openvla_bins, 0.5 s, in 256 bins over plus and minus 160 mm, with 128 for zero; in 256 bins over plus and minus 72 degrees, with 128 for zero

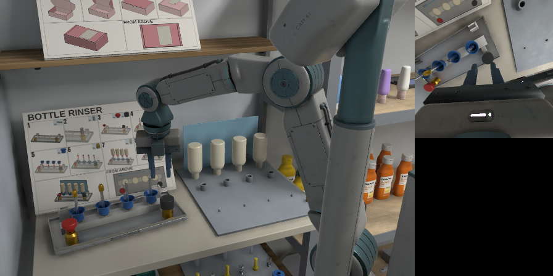R -125 93 1052, 1 88 47, 100 -5 7, 30. Base. Camera 633, 0 -93 -38

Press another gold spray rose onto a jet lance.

226 125 141 135 149 136 69 128 128 128
